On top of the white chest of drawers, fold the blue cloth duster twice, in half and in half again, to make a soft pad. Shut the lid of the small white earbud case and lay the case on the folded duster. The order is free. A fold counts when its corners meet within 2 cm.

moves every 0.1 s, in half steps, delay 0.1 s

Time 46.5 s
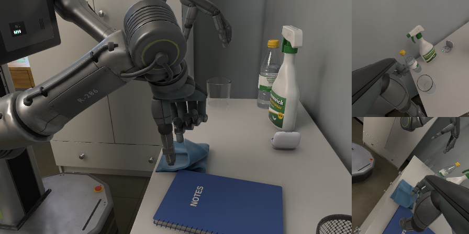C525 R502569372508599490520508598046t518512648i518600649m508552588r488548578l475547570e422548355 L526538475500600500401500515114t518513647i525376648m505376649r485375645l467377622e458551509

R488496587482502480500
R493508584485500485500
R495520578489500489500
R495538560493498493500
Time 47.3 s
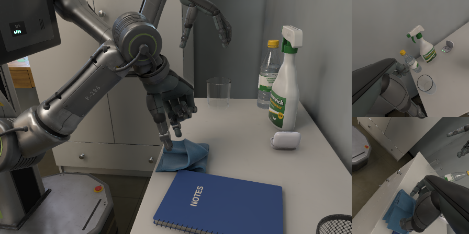C525 R500576391521595478523518596046t518512648i518600649m508552588r488548578l475547570e419564369 L526538475500600500401500515114t518513647i525376648m505376649r485375645l467377622e458551509

hold
hold
R498502500
R496506498500502498500
R495508488
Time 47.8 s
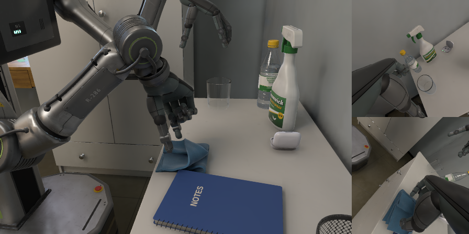C525 R500577391521595478523518596046t518512648i518600649m508552588r488548578l475547570e419565370 L526538475500600500401500515114t518513647i525376648m505376649r485375645l467377622e458551509

R492504477
R491500469
R491496467
R494496475
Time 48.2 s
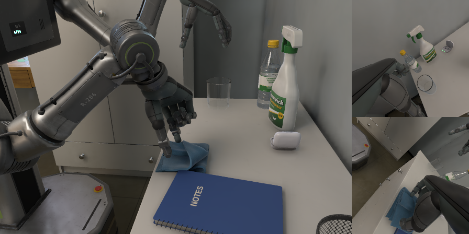C525 R500578388521595478524517596046t518512648i518600649m508552588r488548578l475547570e416565367 L526538475500600500401500515114t518513647i525376648m505376649r485375645l467377622e458551509

hold
hold
hold
hold
